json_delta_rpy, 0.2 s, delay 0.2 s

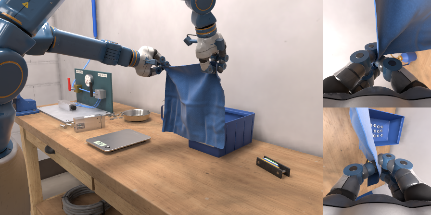R 370 -673 316, 38 -27 -88, 61 -64 47, 0, tips 0 -7 111, 16 7 114, -16 7 113. L 522 -503 311, 59 -77 -24, -17 17 -97, 0, tips 0 0 114, 22 -1 116, -22 1 115. Camera -481 -541 385, 97 4 -23, 4 -100 0

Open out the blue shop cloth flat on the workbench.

{}
